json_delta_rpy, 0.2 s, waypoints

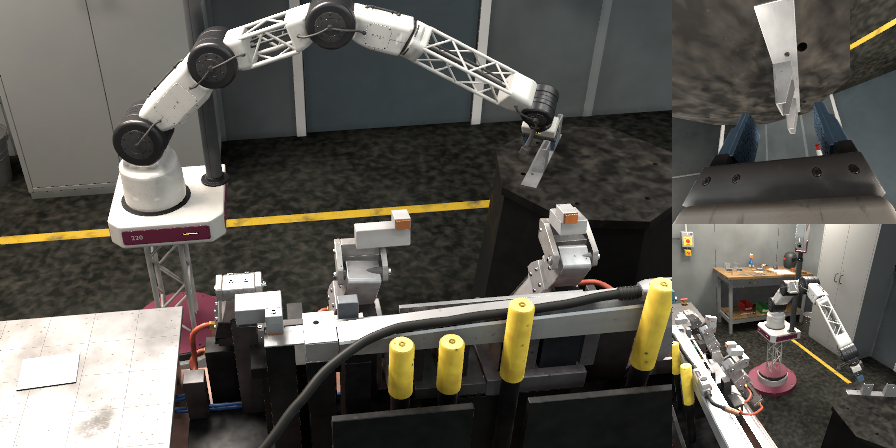R 122 1173 860, -44 26 -86, -51 -86 0, 68. Camera 2111 383 2010, -82 7 -57, 10 99 -2

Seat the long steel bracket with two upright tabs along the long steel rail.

{"arm": {"position": {"x": -14.0, "y": 8.4, "z": -22.5}, "rotation": {"roll": 2.1, "pitch": 3.4, "yaw": 0.1}}}
